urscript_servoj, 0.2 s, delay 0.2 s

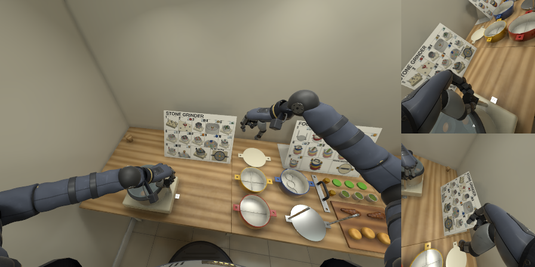R joints 47 51 -42 109 70 -71 -2, 530 -200 377, 0 0 -100, 70 71 0, 27, tips 14 18 124, 15 75 126, 6 44 74, -10 40 66, -22 39 60. L joints 41 57 -83 116 31 -38 32, 407 149 174, 0 0 -100, -72 70 0, 18, tips 14 -28 124, 23 -58 125, 6 -63 125, -10 -43 56, -22 -41 51. Torso joints 921. Base. Head 0 49. Camera 127 -1 830, 66 0 -75, 0 -100 0
servoj([0.8184, 0.8932, -0.7400, 1.8984, 1.2206, -1.2416, -0.0388]) # right
rq_move(184) # right
set_thumb([0.014, 0.018, 0.124]) # right
set_index([0.015, 0.075, 0.126]) # right
set_middle([0.006, 0.044, 0.074]) # right
set_ring([-0.010, 0.040, 0.066]) # right
set_little([-0.022, 0.039, 0.060]) # right
servoj([0.7213, 0.9883, -1.4466, 2.0284, 0.5392, -0.6719, 0.5524]) # left
rq_move(208) # left
set_thumb([0.014, -0.028, 0.124]) # left
set_index([0.023, -0.058, 0.125]) # left
set_middle([0.006, -0.063, 0.125]) # left
set_ring([-0.010, -0.043, 0.056]) # left
set_little([-0.022, -0.041, 0.051]) # left
set_torso([0.921])
set_base([0.000, 0.000, 0.0000])
set_head([0.0012, 0.8495])

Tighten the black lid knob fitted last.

servoj([0.8186, 0.8925, -0.7403, 1.8966, 1.2208, -1.2416, -0.0398]) # right
rq_move(183) # right
set_thumb([0.014, 0.017, 0.124]) # right
set_ring([-0.010, 0.040, 0.065]) # right
set_little([-0.022, 0.040, 0.059]) # right
servoj([0.7226, 0.9876, -1.4464, 2.0267, 0.5432, -0.6696, 0.5479]) # left
rq_move(249) # left
set_thumb([0.013, -0.061, 0.110]) # left
set_index([0.021, -0.045, 0.119]) # left
set_middle([0.005, -0.044, 0.116]) # left
set_ring([-0.010, -0.044, 0.056]) # left
set_little([-0.021, -0.041, 0.051]) # left
set_base([0.000, 0.000, 0.0002])
set_head([-0.0011, 0.8484])
